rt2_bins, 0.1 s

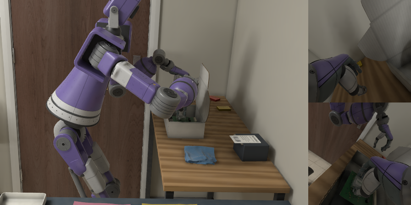R 390 34 73, 0 2 -100, -5 100 2, 31, tips 16 22 124, 21 67 125, 4 68 125, -12 68 121. L 423 283 128, 20 2 -98, -97 -11 -20, 42, tips 15 -19 125, 21 -75 126, 4 -75 125, -13 -76 121. Base. Camera 222 -1705 748, 2 94 -33, 100 0 6

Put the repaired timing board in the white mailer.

0 128 128 123 128 128 128 213 128 128 128 128 128 128 128 128 128 128 128 128 128 128 128 128 128 128 145 128 128 128 128 128 128 128 128 128 128 128 128 128 128 128
